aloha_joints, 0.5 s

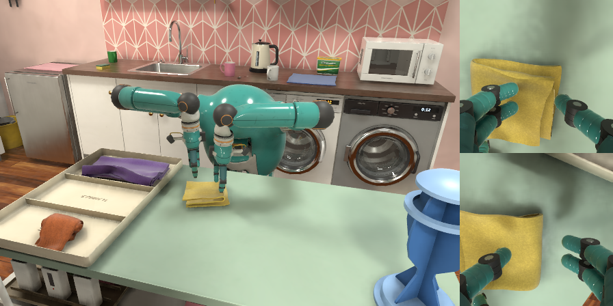R joints 137 56 -78 106 -68 91 56, 461 -49 878, -4 4 -100, -91 -41 2, 55, tips 0 -36 146, 12 36 147, -12 35 146. L joints 138 56 -85 92 -66 89 89, 526 68 875, -6 -8 -99, 91 39 -9, 39, tips 0 29 145, 12 -28 147, -12 -28 147. Torso joints 278. Base. Camera 1433 367 1408, -88 -26 -41, -29 96 1
[2.411, 0.985, -1.475, 1.609, -1.155, 1.545, 1.553, 0.31, 0.000, 0.029, 0.145, 0.012, -0.028, 0.147, -0.012, -0.028, 0.147, 2.395, 0.982, -1.366, 1.843, -1.185, 1.582, 0.983, 0.43, 0.000, -0.036, 0.146, 0.012, 0.036, 0.147, -0.012, 0.035, 0.146, 0.278, 0.000, 0.000, 0.000]

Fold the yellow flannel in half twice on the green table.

[2.383, 0.948, -1.480, 1.510, -1.161, 1.555, 1.485, 0.27, 0.000, 0.027, 0.145, 0.012, -0.025, 0.147, -0.012, -0.024, 0.147, 2.395, 0.982, -1.366, 1.843, -1.185, 1.582, 0.983, 0.44, 0.000, -0.036, 0.146, 0.012, 0.036, 0.147, -0.012, 0.036, 0.147, 0.278, 0.000, 0.000, 0.000]
